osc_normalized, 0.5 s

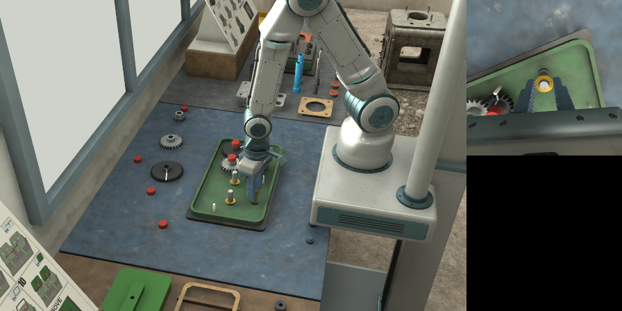R 335 118 53, 0 0 -100, 28 96 0, 28. Base. Camera 121 1267 1039, 19 -78 -60, -97 -24 1

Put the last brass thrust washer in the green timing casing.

[0.002, 0.001, -0.081, 0.000, 0.000, 0.000, 0.58, 0.000, 0.000, 0.000]
